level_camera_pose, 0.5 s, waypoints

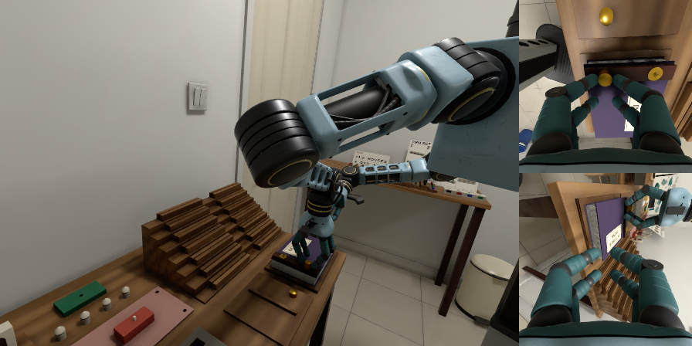R 256 364 785, -56 47 -68, -30 -88 -36, 12, tips 18 -14 131, 19 14 131, -19 14 131, -19 -14 131. L 171 392 572, 0 100 0, -83 0 56, 18, tips 18 17 131, 19 -17 131, -19 -18 131, -19 18 132. Base. Camera 454, 2 28 96, 100 -8 0
R564591446444547432470412464012t500500500i500500500m500500500r500500500 L543598393500600500417500556018t500500500i500500500m500500500r500500500 B500500500

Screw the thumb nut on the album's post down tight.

R564591446443547432470412464012t500501499 L541598394500600500403500522000t500481491i500529485m500529486r500471485
